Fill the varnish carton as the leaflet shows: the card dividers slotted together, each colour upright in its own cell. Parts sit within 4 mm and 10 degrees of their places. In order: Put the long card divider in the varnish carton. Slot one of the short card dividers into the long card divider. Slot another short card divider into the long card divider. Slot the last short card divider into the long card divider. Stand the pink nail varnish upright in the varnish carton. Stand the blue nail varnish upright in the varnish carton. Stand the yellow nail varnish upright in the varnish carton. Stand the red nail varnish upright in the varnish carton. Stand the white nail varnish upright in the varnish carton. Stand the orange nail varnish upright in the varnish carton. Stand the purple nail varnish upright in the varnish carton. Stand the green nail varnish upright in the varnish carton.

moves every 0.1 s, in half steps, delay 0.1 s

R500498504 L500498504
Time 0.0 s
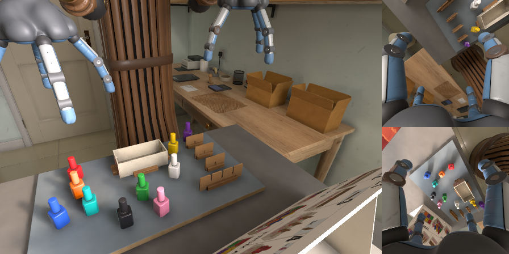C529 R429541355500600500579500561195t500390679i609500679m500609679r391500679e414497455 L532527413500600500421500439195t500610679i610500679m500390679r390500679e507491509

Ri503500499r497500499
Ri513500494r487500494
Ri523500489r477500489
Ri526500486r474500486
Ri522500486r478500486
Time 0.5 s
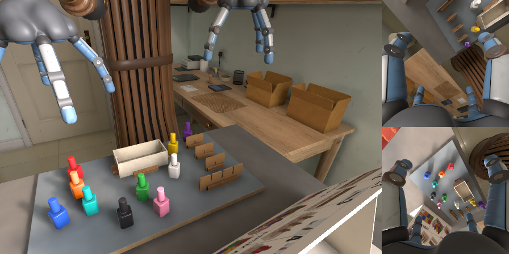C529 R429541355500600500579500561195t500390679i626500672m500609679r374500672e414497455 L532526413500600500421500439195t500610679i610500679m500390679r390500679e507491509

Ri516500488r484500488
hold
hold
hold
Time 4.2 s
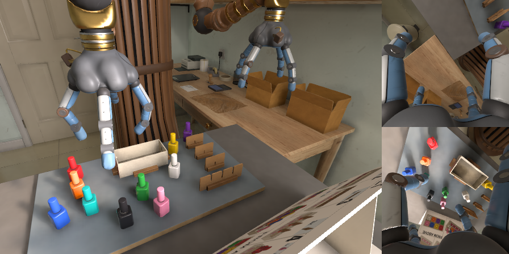C529 R456563358500600500597500523100t500434679i646500657m500553679r354500657e420514453 L563552436500600500421500439195t500610679i610500679m500390679r390500679e514513523

R536502504500522498500t500513500m500487500 L542510529
R536502504498524498500t500513500m500487500 L542510529
R534502504498524500500t500513499m500487499 L542508531
R536502506500522500500t500513499m500486499 L538508530498500500500
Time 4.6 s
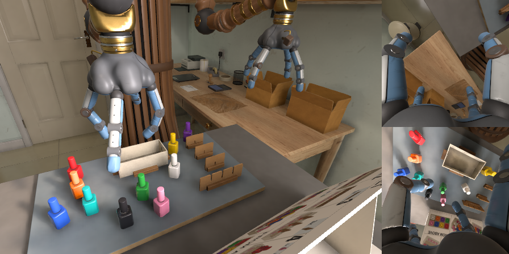C529 R464564358500600500600500505068t500450679i646500657m500538680r354500657e422513452 L573555442500600500421500439195t500610679i610500679m500390679r390500679e516513524

R534504506500522498500t500513500m500492500 L532508526
R534504506500524498500t500511500m500495500 L527506520
R536502506500524500500t500511500m500496500 L517502513
R530502506500518500500t500512500 L509500509
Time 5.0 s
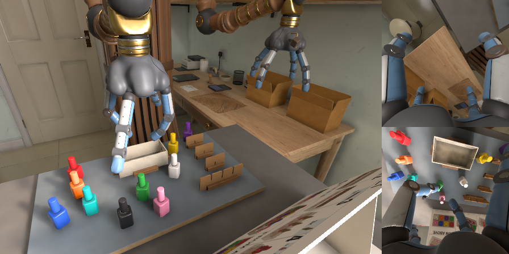C529 R472565359500600500599500487041t500465679i646500657m500526679r354500657e425513450 L580557447499600499421499439195t500610679i610500679m500390679r390500679e517513526

R514500505t500505498i499500501m500489496r501500501
Rt500501500i499500500m500499500r501500500
Rt500501500m500499500
Rt500510497i498500501m500490495r502500501
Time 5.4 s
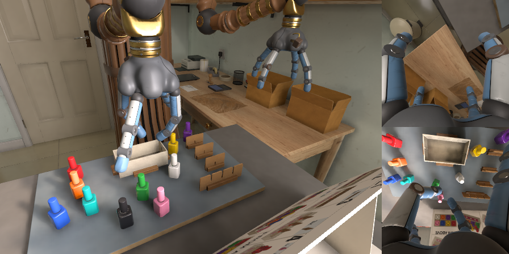C529 R476566359500600500598500479025t500474678i645500658m500519677r355500658e426512450 L582557448500600499421499439195t500610679i610500679m500390679r390500679e517514526

Rt500500501i503500497m500502501r497500497
R500498502t500501501
Ri505500496r495500496 L500498504
R500496504i505500496r495500496
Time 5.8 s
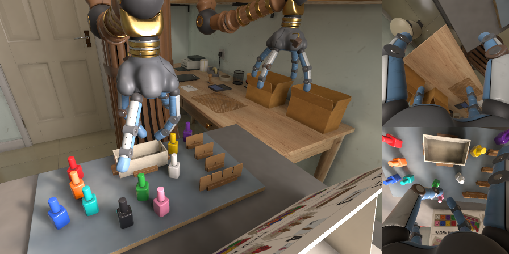C529 R476566359500600500598500479022t500477678i640500663m500519678r360500663e426512450 L582557448500600500421499439195t500610679i610500679m500390679r390500679e517513526

Ri505500496r495500496
Rm500501500
Ri502500498r498500498
R500500502500502500500
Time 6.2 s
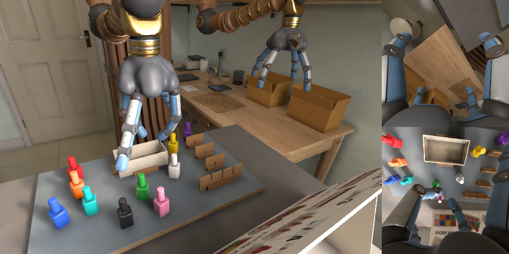C529 R476565360500600500598500479025t500478679i645500659m500522679r355500659e426512450 L582557448500600500421499439195t500610679i610500679m500390679r390500679e517514526

R512502503500510500500
R528502506500520500500
R536502506500524500500
R538504506498524500500
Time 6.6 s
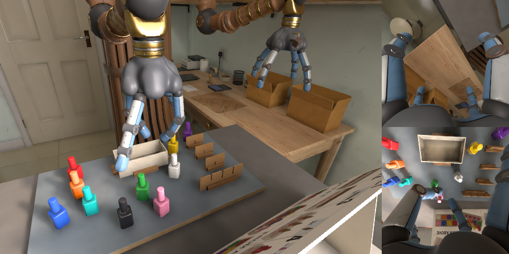C529 R479566360500600500596500471025t500478679i646500658m500523679r354500658e427512449 L582557448500600500421499439195t500610679i610500679m500390679r390500679e517514526

R538504504498522500500
R536504504500522500500
R536504504500524498500
R536504506500524498500
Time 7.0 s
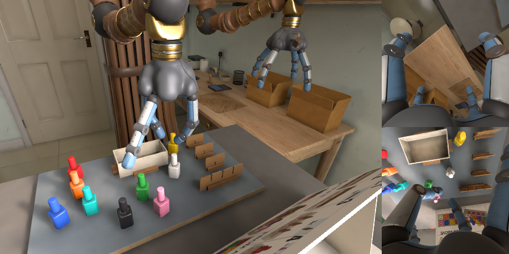C529 R487567360499600500589501454025t500478679i646500658m500523679r354500658e431511447 L582557448500600500421499439195t500610679i610500679m500390679r390500679e517514526

R536502506500524500500
R540504504498522500500
R540506504498522498500
R540504506500522498500
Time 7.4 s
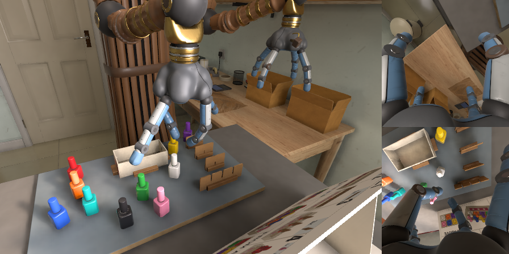C529 R496569361499600500579500438025t500478679i646500658m500523679r354500658e435509445 L582557448500600500421499439195t500610679i610500679m500390679r390500679e517514526

R540502506500522500500
R540504506500522500500
R540504504500522498500
R540504504500520498500
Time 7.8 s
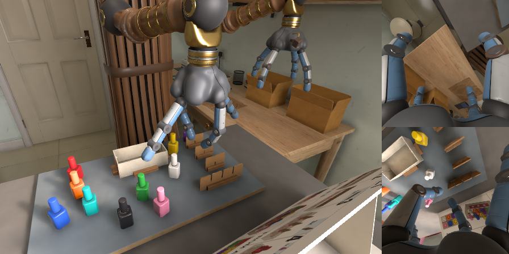C529 R505570362499600500567501425025t500478679i646500658m500523679r354500658e439507443 L582557448500600500421499439195t500610679i610500679m500390679r390500679e517514526

R538506506500518500500
R540506504498516500500 L498498502
R538510504498516498500
R536516506500516498500
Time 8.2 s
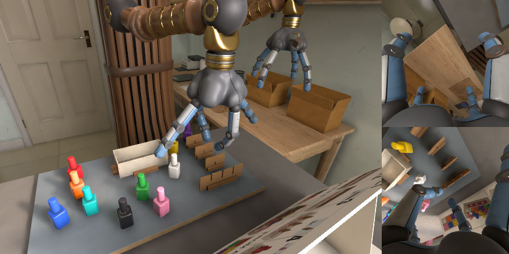C529 R514572362499600500555500416025t500478679i646500658m500523679r354500658e445505441 L582557448500600500421499439195t500610679i610500679m500390679r390500679e517514526

R530522506500512500500
R524526505500508500500
R518526505498504498500
R514526505
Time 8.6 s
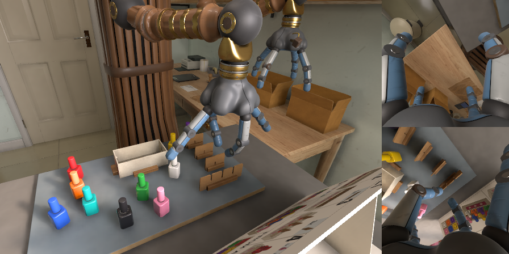C529 R521577363499600500546501411025t500478679i646500658m500523679r354500658e449502439 L582557448500600499421499439195t500610679i610500679m500390679r390500679e517514526

R510524505
R508520504
R504516506
R504512504
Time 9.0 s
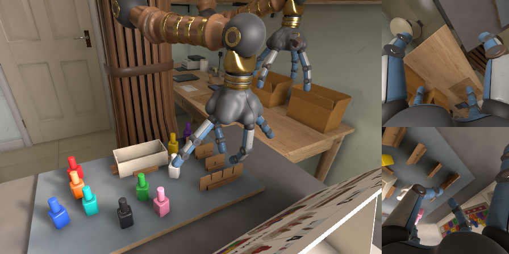C529 R524583364499600500546500411025t500478679i646500658m500523679r354500658e451501438 L582557448500600499421499439195t500610679i610500679m500390679r390500679e517514527

R502508502
R502504502
hold
hold
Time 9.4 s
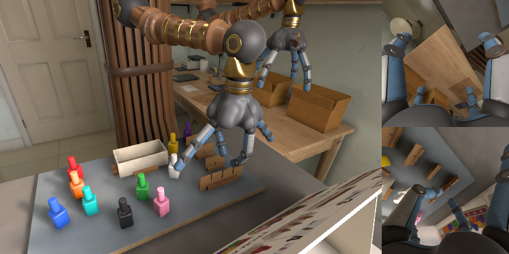C529 R525585364500600500546500411025t500478679i646500658m500523679r354500658e451501438 L582557448500600499421499439195t500610679i610500679m500390679r390500679e517514527

hold
Rt500503500m500498500
R498502502t500502499m500497499
R498506502t500510494i496500503m500485492r504500503
R498508502t500503500i500500499m500496500r500500499
